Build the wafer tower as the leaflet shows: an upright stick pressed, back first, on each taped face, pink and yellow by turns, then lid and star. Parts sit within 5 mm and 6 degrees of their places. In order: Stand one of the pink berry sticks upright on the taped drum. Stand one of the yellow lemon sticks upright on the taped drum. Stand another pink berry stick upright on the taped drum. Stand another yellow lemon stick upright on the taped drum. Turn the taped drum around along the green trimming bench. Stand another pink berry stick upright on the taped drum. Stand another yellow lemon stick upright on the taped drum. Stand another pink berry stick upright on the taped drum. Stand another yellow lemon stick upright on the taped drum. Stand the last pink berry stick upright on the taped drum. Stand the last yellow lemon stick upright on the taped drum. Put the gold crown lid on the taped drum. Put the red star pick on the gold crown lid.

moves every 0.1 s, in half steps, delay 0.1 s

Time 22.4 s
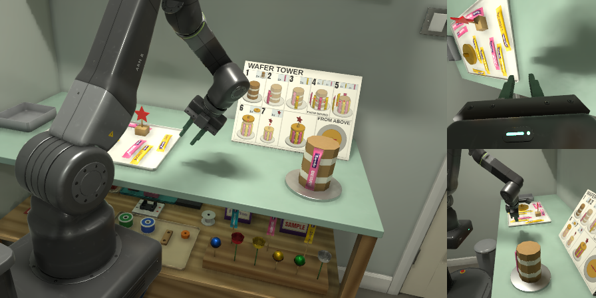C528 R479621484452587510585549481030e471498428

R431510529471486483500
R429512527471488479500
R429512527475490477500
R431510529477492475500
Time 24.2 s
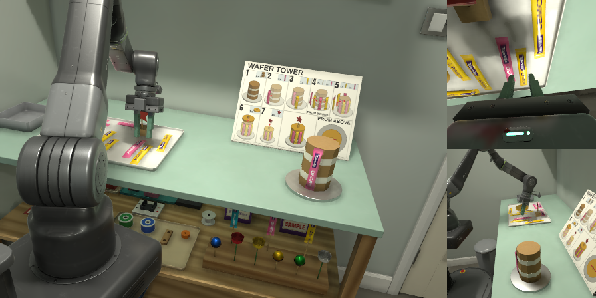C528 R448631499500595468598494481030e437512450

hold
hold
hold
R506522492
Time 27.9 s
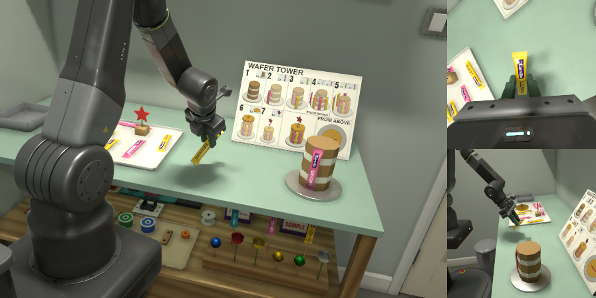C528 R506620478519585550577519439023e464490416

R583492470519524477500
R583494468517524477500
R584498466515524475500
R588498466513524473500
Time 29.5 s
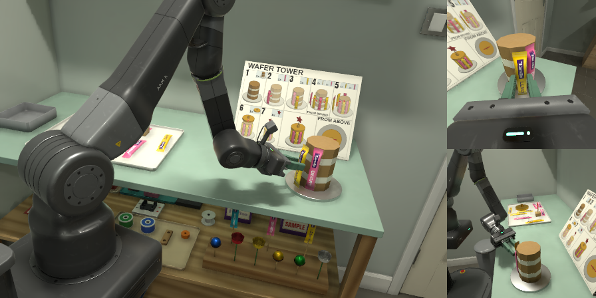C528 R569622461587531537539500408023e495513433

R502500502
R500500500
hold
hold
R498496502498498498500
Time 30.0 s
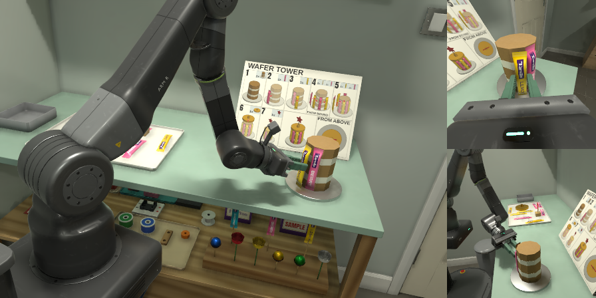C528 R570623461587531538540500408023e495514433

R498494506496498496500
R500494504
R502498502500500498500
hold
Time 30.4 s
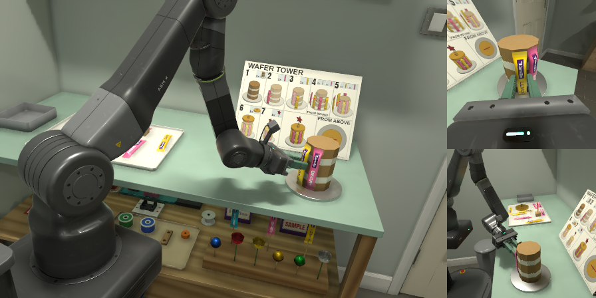C528 R570622462588530538540497409023e495514434

R500498500
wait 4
R496498500
hold
hold
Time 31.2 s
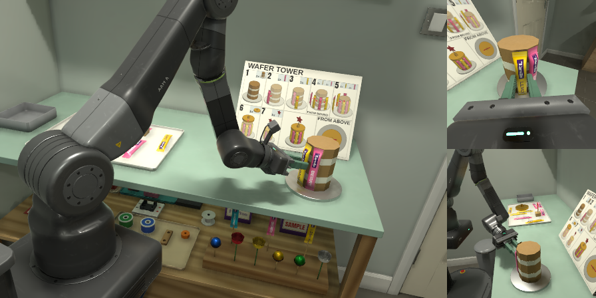C528 R570622463588530538540497409023e495514434

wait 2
R502496500
R504496502
R504498504
R502498502
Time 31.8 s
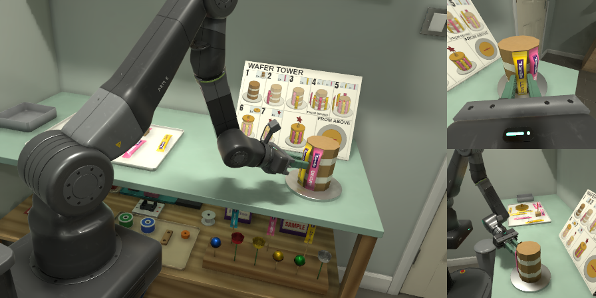C528 R571622463588530538540497409023e495514434

R502498502
R502500500
hold
R502502500
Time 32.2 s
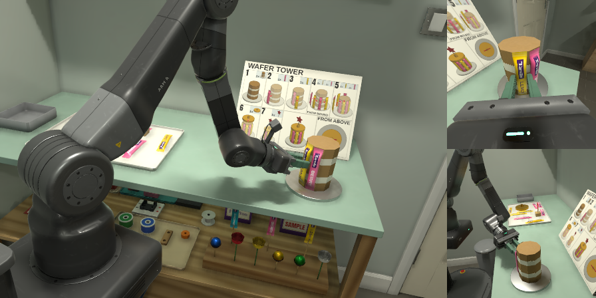C528 R571622464588530538540497409023e496514434

R502504500
R502506500
R502508500
hold
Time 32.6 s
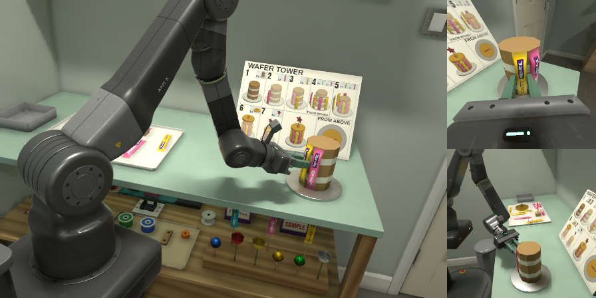C528 R571622464588529538540498409023e496515434

R504508500498498502515
R506508500498498502507
hold
hold
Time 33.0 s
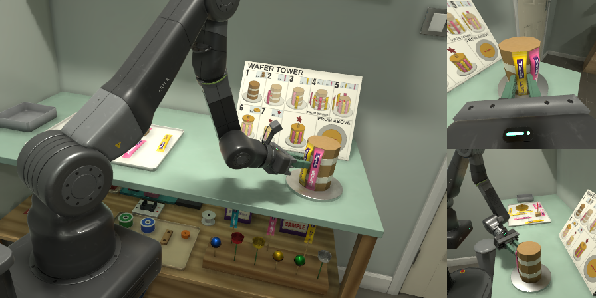C528 R572623464587529539541497409034e497515434

R502502500
hold
hold
hold
R496496500502502502500
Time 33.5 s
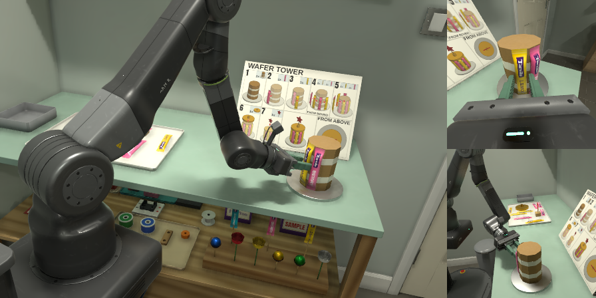C528 R572623464587530538541497409030e497515434

R494496500504502504488
hold
R498498498
hold
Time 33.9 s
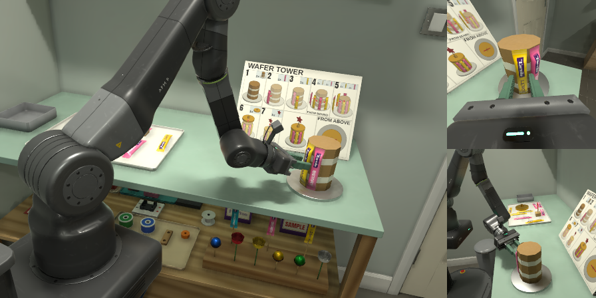C528 R572623464587531538540500408024e496515434

hold
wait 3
R496498498
R494496496
R490496492
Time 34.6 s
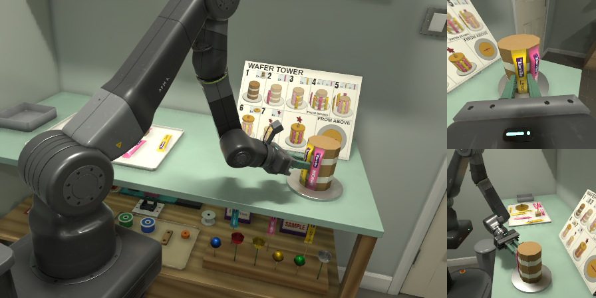C528 R572623464587531538540500409023e496514434

R485496489
hold
R496498496
hold
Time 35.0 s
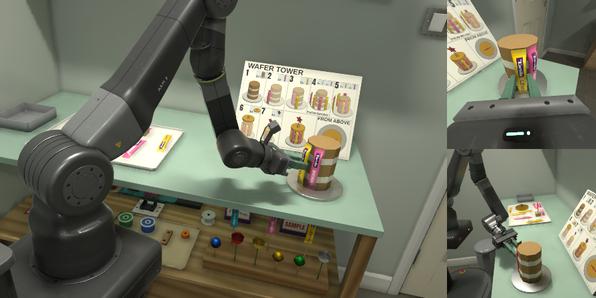C528 R570622462587531538540500409023e495514434

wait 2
R504500500
R508502502500498498500
R508502504
R506502504
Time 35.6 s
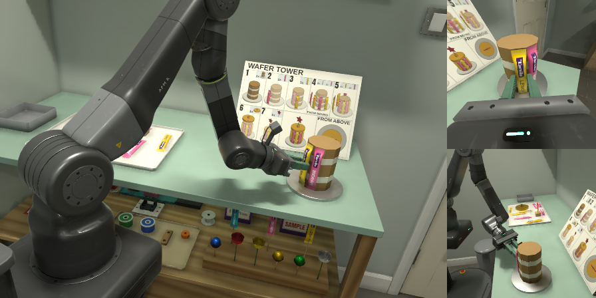C528 R571623463587530539541499409023e496515434

R506502504
R506500502
R504498502
R502498502
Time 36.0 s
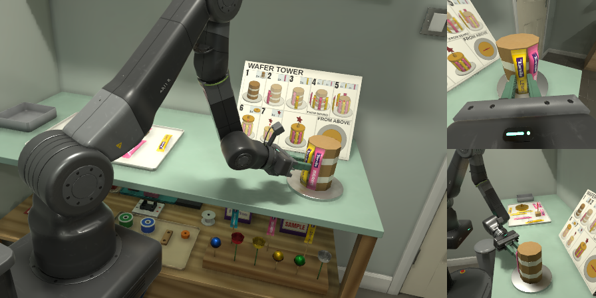C528 R573623464587530539541499409023e497516434

R500500502
R500502500
hold
R500504500
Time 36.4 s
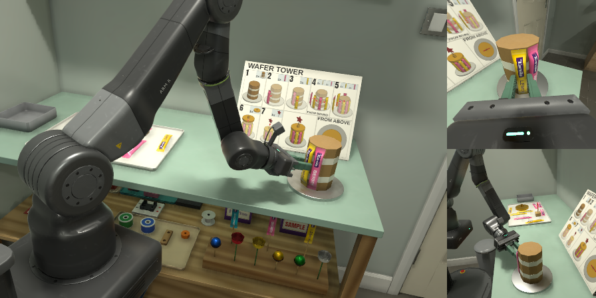C528 R573623464587530539541499409023e497516434

hold
R502504500500500502515
R502504500500500502507
hold
R502504500
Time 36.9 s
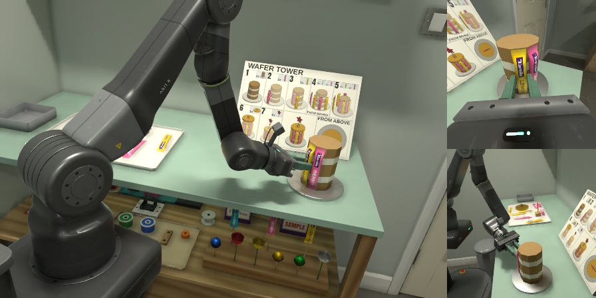C528 R573624464587530539541500409031e498516434

hold
hold
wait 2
R494498496
R490496494
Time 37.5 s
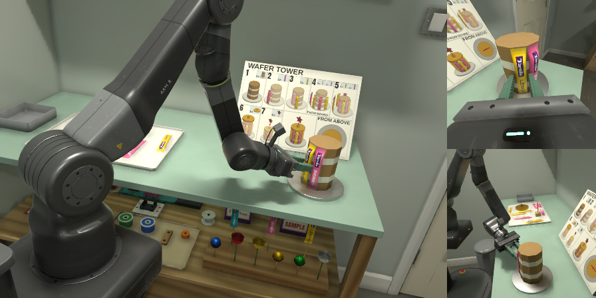C528 R574624464587530539541500409030e498516434

R481492489
R473488487500500502500
R464482492500496508500
R458476500501490516503
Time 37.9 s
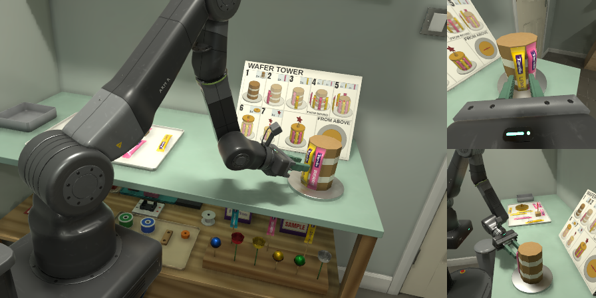C528 R569623462586532539541500409030e494512432

R446478511499486522500
R435484519497484526500
R425488526495480528500
R417490528495478530500
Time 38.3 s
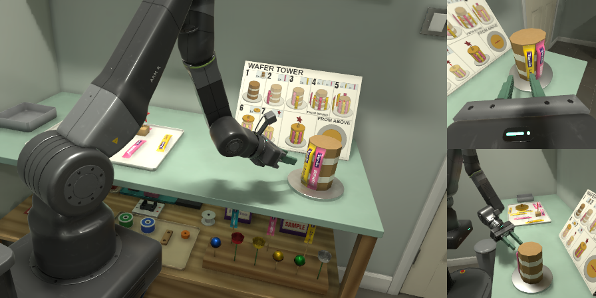C528 R557619465575546548550507414033e484501425

R415494532493478530500
R418496534491478530500
R416500536491476530500
R414502538489476529500
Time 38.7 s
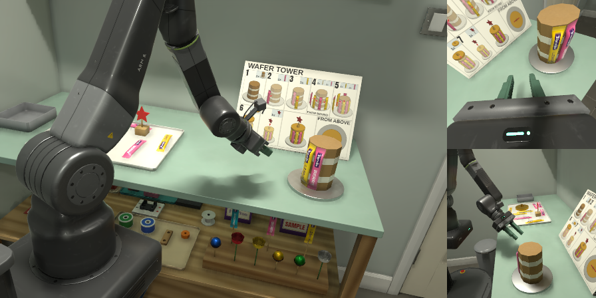C528 R538617472554563556562515423033e474494419

R420504534487480525500
R429502527487482521500
R429502527487482521500
R419502532485480523500
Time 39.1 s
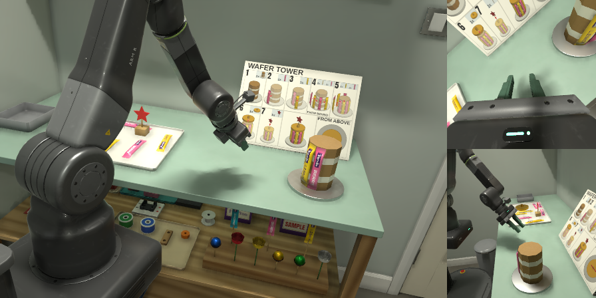C528 R522619479533576555569520431033e468491418

R414504536481478523500
R416504536479476523500
R417506532479476521500
R417508528477478519500
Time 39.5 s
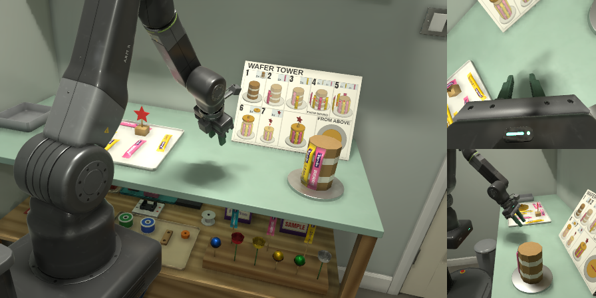C528 R504620486510588547577523440033e463491420

R417508526475478517500
R419508528473478515500
R421508530473478513500
R423506530471478511500
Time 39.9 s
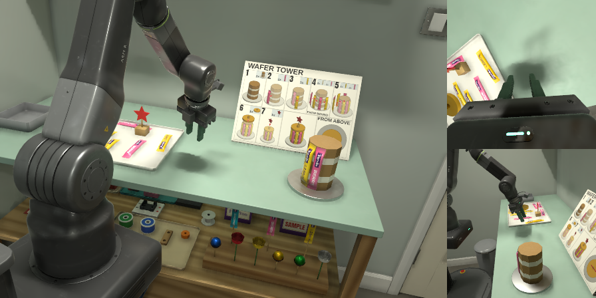C528 R486622493493596528583521449033e458494427

R423504530470478507500
R423504528470478505500
R421504526470480505500
R423506526468480502500
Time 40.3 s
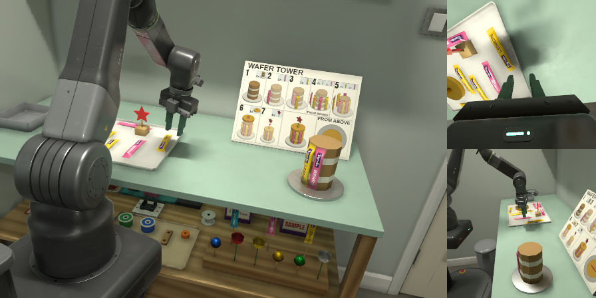C528 R466624500485599501591514460033e451500437

R425508528468480500500
R425512528468482498500
R429516523470482495500
R437518519472484493500
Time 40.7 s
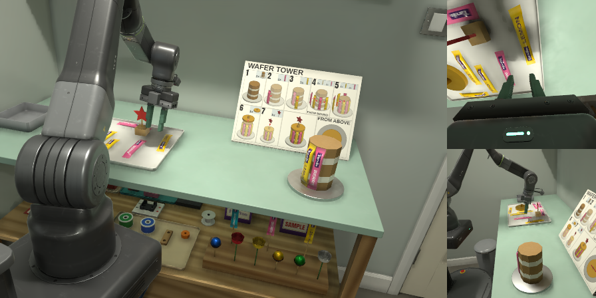C528 R452626505488597477595504470033e442511450

R449516512476488493500
R466518504480492495500
R482516497486496497500
R494510496492498498500
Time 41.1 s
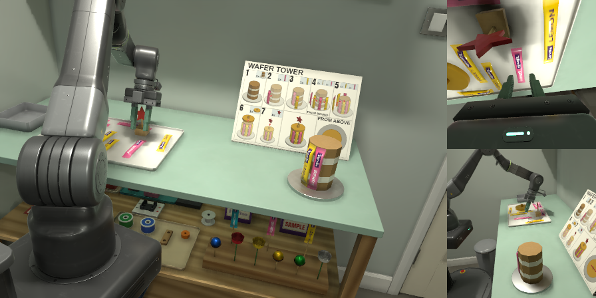C528 R442630508496591460597495478033e435521458

R498504496
hold
hold
hold
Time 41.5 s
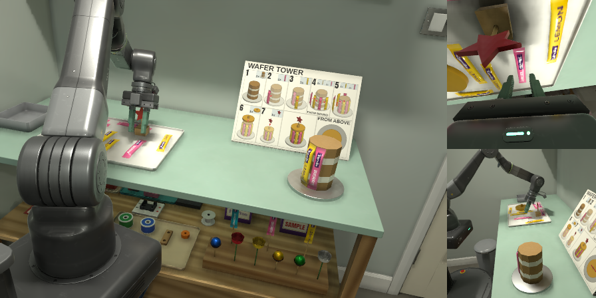C528 R441631508496591458598494479033e435522459

hold
R502498498
R504498498
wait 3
R499520488
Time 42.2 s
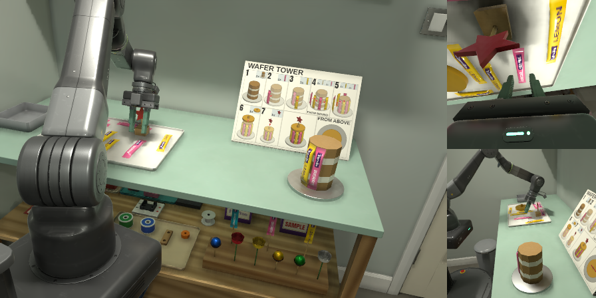C528 R442631508496591458598494479033e435522459

R497538478
R495540478
R497530482
R499520486
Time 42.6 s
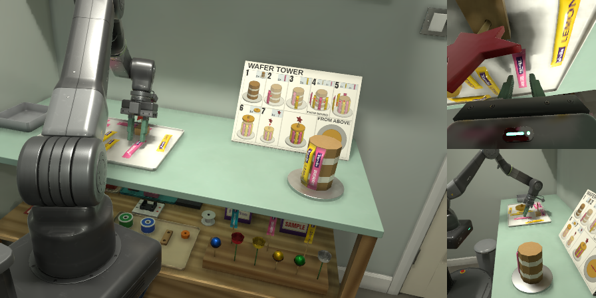C528 R441639504496591458598494479033e434524460

R502512490
hold
hold
R500498498500500500485
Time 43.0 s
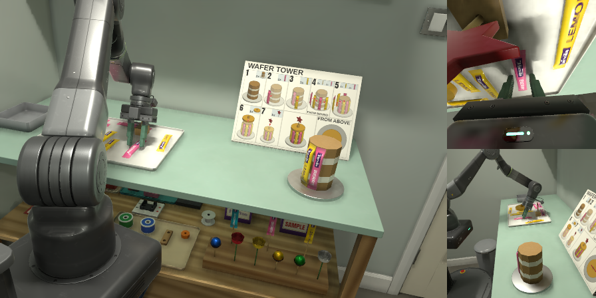C528 R441641503496590458598494479033e434524460

hold
hold
hold
hold
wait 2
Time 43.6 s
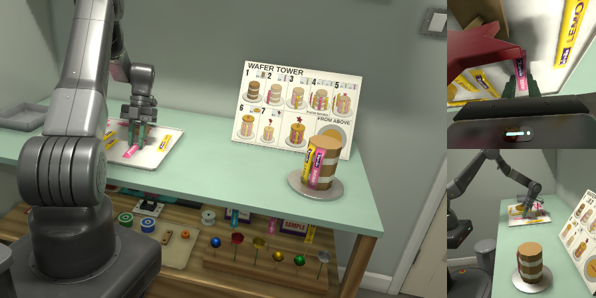C528 R441641503496590458598494479023e434524461

hold
R508480498502502498500
R518464495504504494500
R534460490508510490500
R547466488511514483500
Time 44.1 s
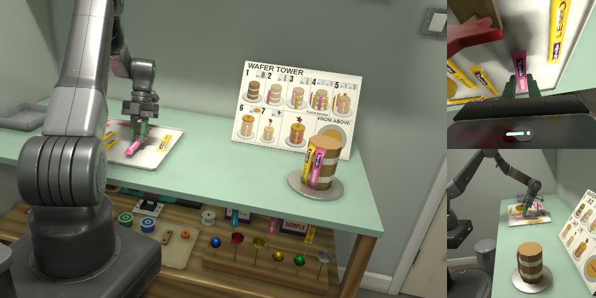C528 R445635502499592461596490474023e436519457

R561468485515516477500
R571468485517520475500
R579472482519522475500
R583476480519520473500
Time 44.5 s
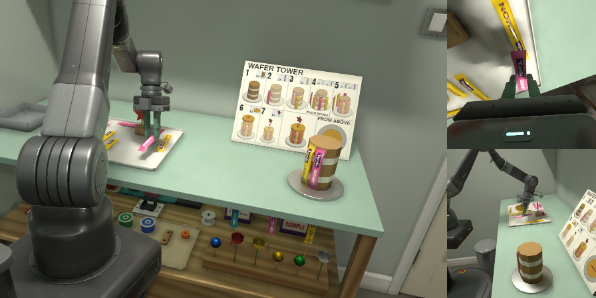C528 R460629499510595472588478459023e440510449

R581478478519520473500
R579480478517522473500
R581482478517522473500
R581484480519520473500
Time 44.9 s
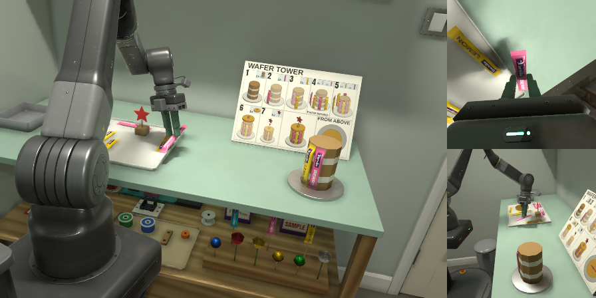C528 R478625495525595481575468442023e445504443

R581484482519520473500
R579484484519520473500
R583486482519522473500
R585488480519522473500
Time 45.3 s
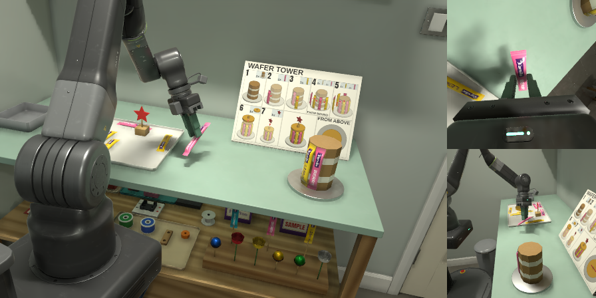C528 R498621491544589490555465424023e451502439

R583490478519520473500
R581490478517520473500
R583490478517522473500
R585490478519522473500
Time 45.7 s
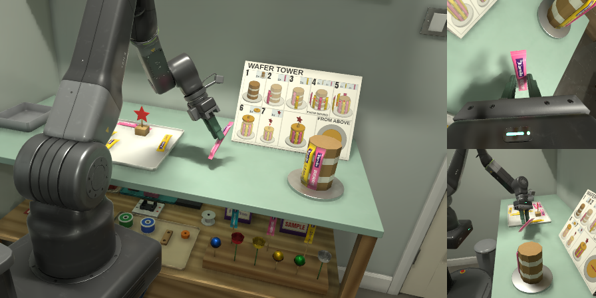C528 R514620487557582492537466413023e458502438

R583488476519522471500
R581488474519520471500
R583492472519520473500
R585494472519522473500
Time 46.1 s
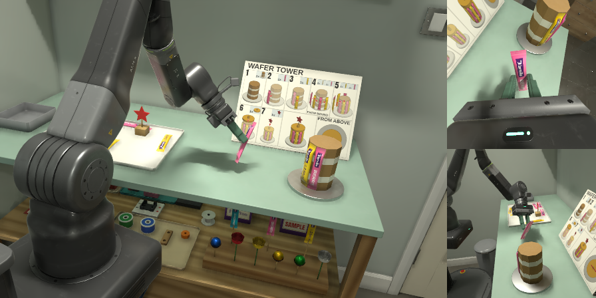C528 R533618482572569493516474405023e467504438

R583494474519522473500
R581494474519520473500
R581498476517520473500
R581504480517520475500
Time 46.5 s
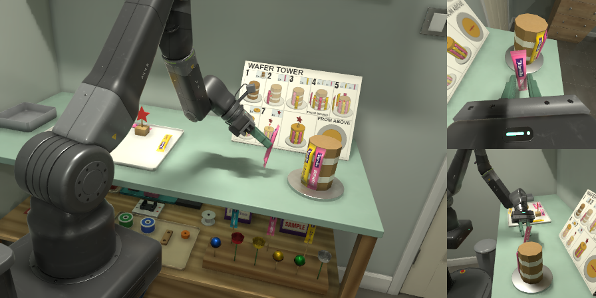C528 R551617477583555488496486401023e479509440

R573508482517518477500
R561510481515516479500
R547514484509512484500
R535518486506508490500
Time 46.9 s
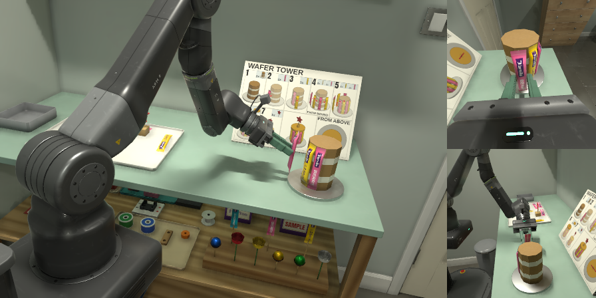C528 R566620473588544483482498402023e489517442

R524514493504504494500
R516506495502502498500
R510502498
hold
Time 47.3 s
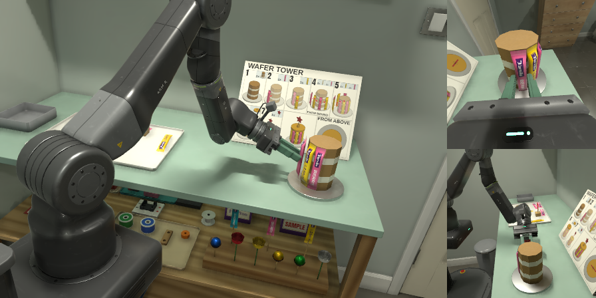C528 R570622472589542482480500402023e492520443

R500500498
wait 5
R496498500
hold
hold
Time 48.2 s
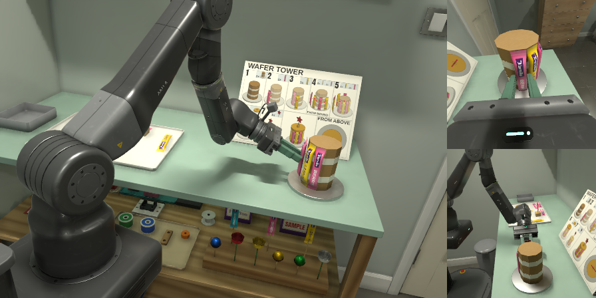C528 R570623472589542482480500402023e492521443

hold
R502502498
R506506498500502498500
R508504498
R508502500
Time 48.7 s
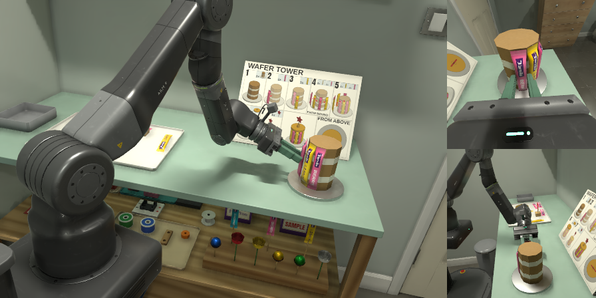C528 R571624472589541481479500402023e493522444

R508500498
R506500498
hold
R502500498
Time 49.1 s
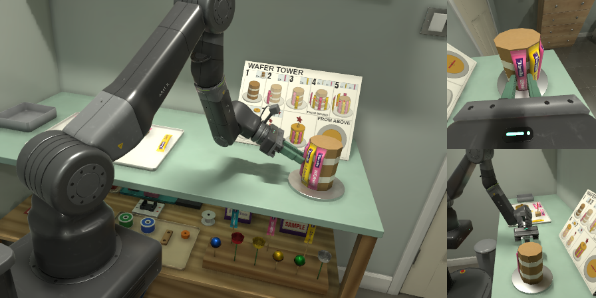C528 R572624472589541481479500402023e494522443

R502502498
R502504496
R500506496
hold
R502508496
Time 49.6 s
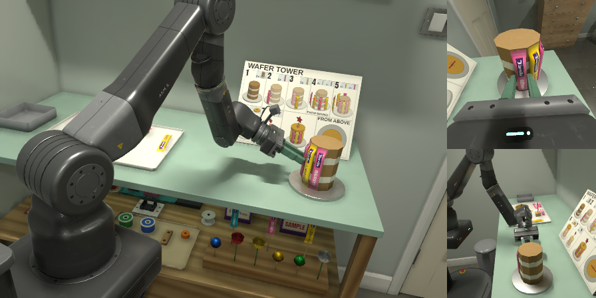C528 R573624472590540481479500402023e495523444

R504508496500500502515
R504508496500500502507
hold
R504506494
